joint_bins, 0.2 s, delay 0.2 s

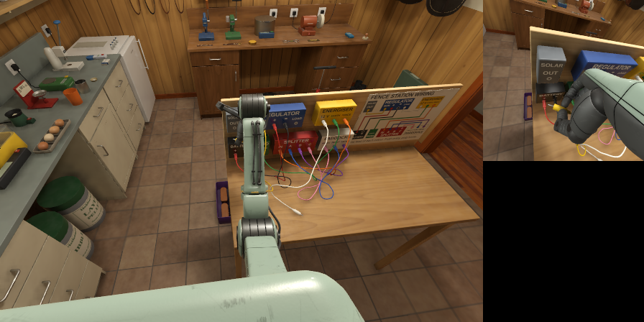R joints -85 41 92 -3 -102 33, 113 689 275, -30 2 -95, 55 82 -15, 0, tips 24 41 129, 25 66 131, 8 54 78, -14 51 70. Torso joints 729. Base. Head 83 48. Camera 39 79 847, 8 66 -74, 99 -12 0

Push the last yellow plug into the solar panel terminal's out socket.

123 121 136 114 137 145 0 128 128 128 128 128 128 128 128 128 128 128 128 128 128 128 128 128 128
